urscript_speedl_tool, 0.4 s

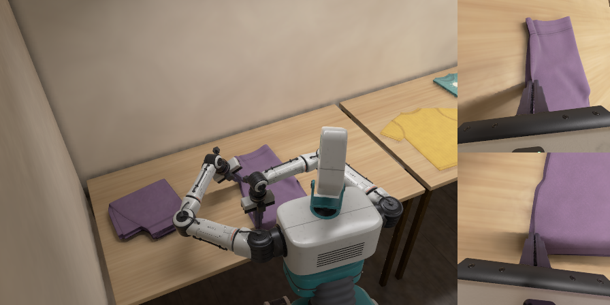R 39 1452 1200, 0 100 5, 94 -2 35, 3. L -28 1448 1451, 42 82 38, 84 -52 19, 4. Base. Camera 2278, -4 66 75, 100 6 0

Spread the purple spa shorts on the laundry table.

speedl(in_tool([-0.002, -0.014, -0.006, 0.22, -0.02, 0.03]), a=5) # right
rq_move(184) # right
speedl(in_tool([-0.001, -0.012, -0.016, 0.00, 0.00, 0.00]), a=5) # left
rq_move(195) # left
set_base([0.000, 0.000, 0.000])
